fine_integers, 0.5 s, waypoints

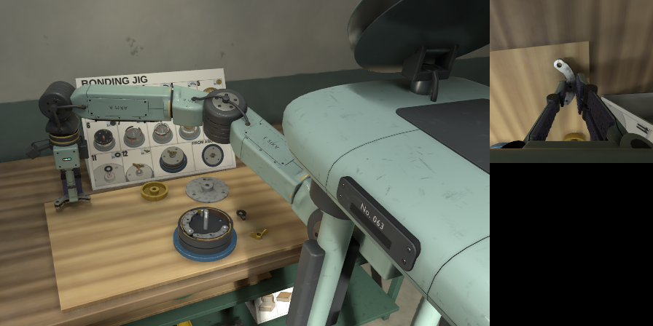R 703 452 57, 1 -1 -100, 100 -6 1, 16. Base. Camera -271 462 726, 77 -37 -52, -39 -92 8
70309,45208,5723,22753,21531,27,1635,0,0,0

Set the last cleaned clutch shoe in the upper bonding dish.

61523,28658,9966,26294,17266,-71,0,-10,8,-1
